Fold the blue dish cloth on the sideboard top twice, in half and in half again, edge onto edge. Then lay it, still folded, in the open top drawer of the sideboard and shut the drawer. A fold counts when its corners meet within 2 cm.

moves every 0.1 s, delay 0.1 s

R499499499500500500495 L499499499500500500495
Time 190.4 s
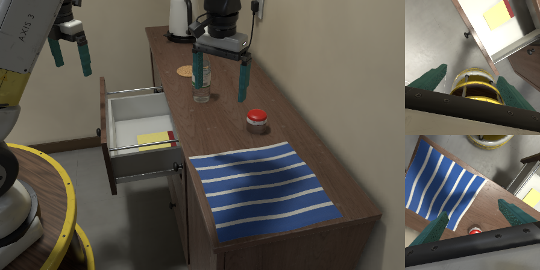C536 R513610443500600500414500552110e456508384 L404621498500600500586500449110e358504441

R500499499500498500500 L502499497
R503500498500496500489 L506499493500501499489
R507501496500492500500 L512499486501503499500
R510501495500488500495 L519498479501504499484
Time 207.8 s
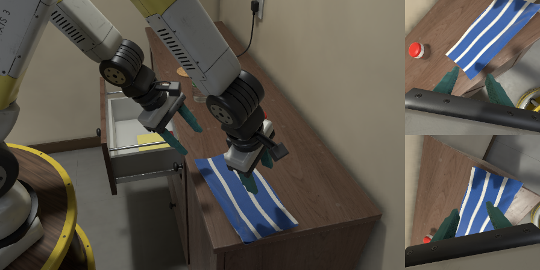C536 R535637396527592528447539425059e458507377 L496636428550585514449543425059e403513409

Le500502511
Le499502515
Le499502516
Le498503517
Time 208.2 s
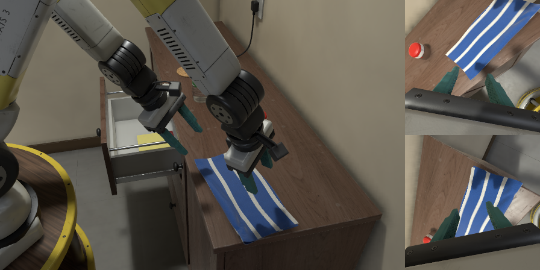C536 R535637396527592528447539425059e458507377 L496636428550585514449543425059e402513413

L499499500e498504520
Le498505523
Le497506525
Le497508527
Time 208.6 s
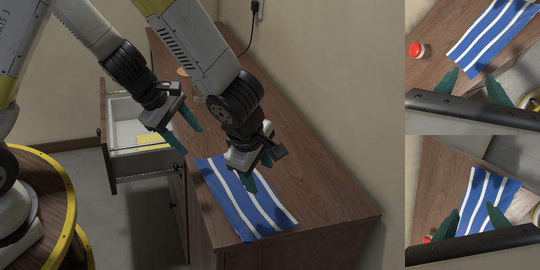C536 R535637396527592528447539425059e458507377 L496636428550585514449543425059e400515422

Le497509529
Le497511531
Le497513532
Le497515532
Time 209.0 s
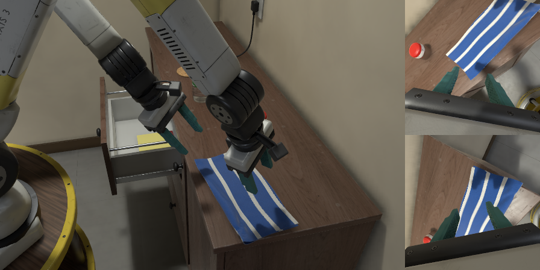C536 R535637396527592528447539425059e458507377 L496636428550585514449543425059e398519435

L499500499e497518532
Le497520533
Le497523533
Le497526533
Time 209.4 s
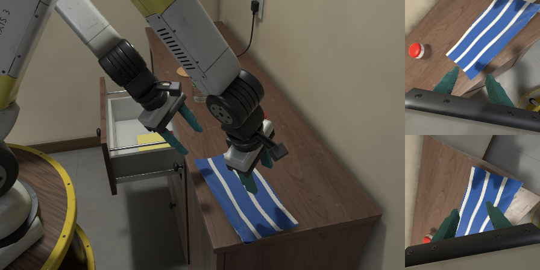C536 R535637396527592528447539425059e458507377 L496636428550585514449543425059e397527449

Le498529532
Le498532531
Le499535530
Le499537528
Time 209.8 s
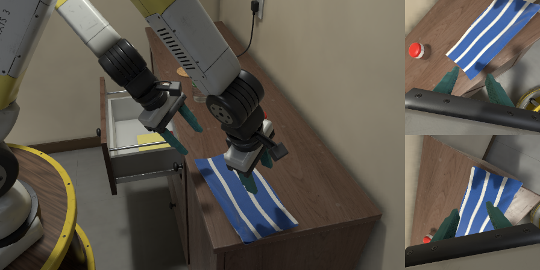C536 R535637396527592528447539425059e458507377 L496636428550585514449542425059e396541463

Le500540526
L499499499e501543523
Le501545520
R503497504499496501505 L499497498499496500506e504535512
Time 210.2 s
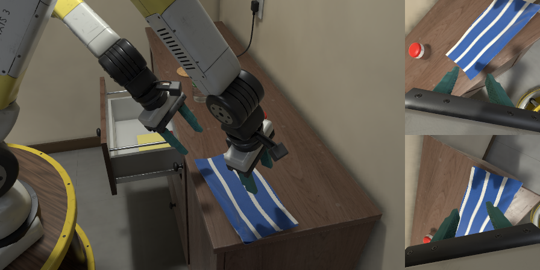C536 R535637396527592528447539425059e458507377 L496636428550585514449542425059e396559473

R510494512496489503500 L499494494496490501500e509515500
R512492517494485505500 L500492491494485502500e512501491
R511492516494484505500 L501493490493484503500
R508493515494483505500 L503494490493484503500
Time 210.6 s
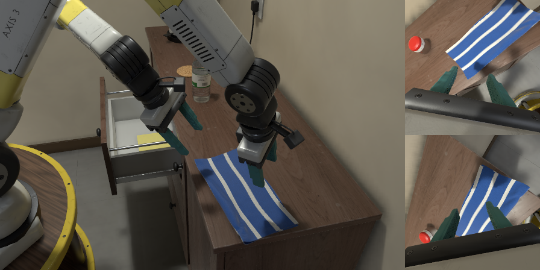C536 R539634401518595526458531415064e461512385 L496634426545588516461536415065e400562471

R505494515494483505500 L506495489493484503500
R503496515494484505500 L508495490493484503500
R501497514494484505500 L510496491493484503500e517506486
R499497514494483505500 L511497490493484503500
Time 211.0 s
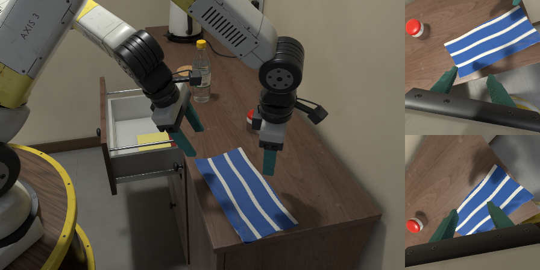C536 R542633408504598520480520404064e465518393 L500632421537591516482524405065e408562465

R499496514494483505500 L510497490493485503500
R499496513494484505500e509521522 L510497490493485503500
R499497513494484506500e507526529 L511497490493484502500
R499497514494483506500e508527526 L511497491493484502500
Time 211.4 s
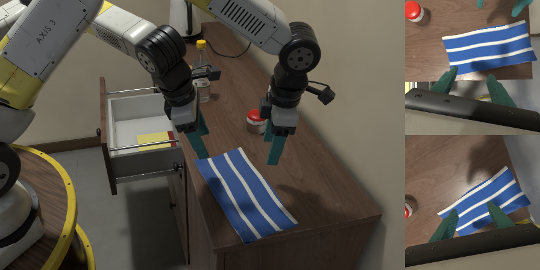C536 R542631414492599509504510401064e469527402 L505631417528595514505513401065e415563458

R500496514494483505500e511522515 L510497490493484503500
R500496513494485505500e511519509 L509497490494485503500e515510485
R500497510495487504500 L509497491495488502500e513512488
R499498508497489503500 L506498494496491501500e509508491
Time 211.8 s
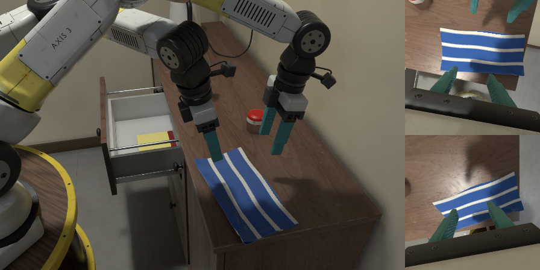C536 R543630420483598497528502404064e472535407 L510630413521597510528504404065e421567451

R499497506498493502500 L503498496497493501500
R499498503498496501500 L502498497498495500500
hold
hold
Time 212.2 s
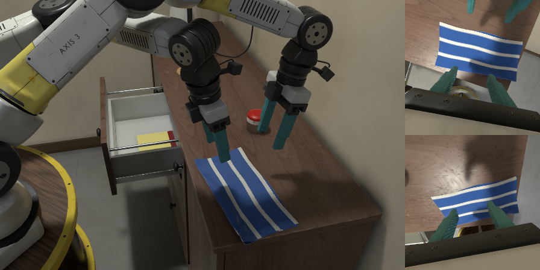C536 R543630422481598491537499407064e473537408 L512630411519598508537500407065e423567449

hold
R497504499 L500504500
R495512498e501508507 L502511500
R493522496e499514514 L504522500
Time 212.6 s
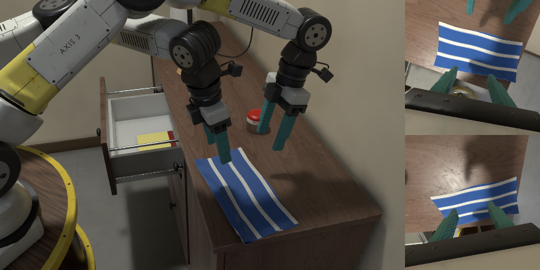C536 R542632422481598492537500407064e473538409 L513632411519598508537500407065e423569449

R492530494500499500500e498517518 L506531500
R490537493e500517515 L508537499
R489541492e503516510 L509541499500499500500
R490539493 L508540499
